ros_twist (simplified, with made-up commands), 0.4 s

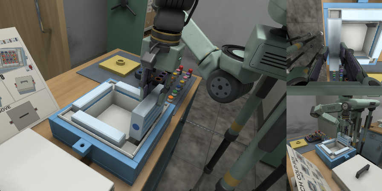R 401 221 995, 0 1 -100, 100 0 0, 33. Base. Camera 281 576 1260, 31 -75 -58, -87 -47 13

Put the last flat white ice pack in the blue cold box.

twist: {linear: {x: -0.001, y: -0.015, z: -0.059}, angular: {x: 0.12, y: 0.01, z: 0.00}}
gripper: {position: 0.023}
cmd_vel: {linear: {x: 0.000, y: 0.000}, angular: {z: 0.000}}
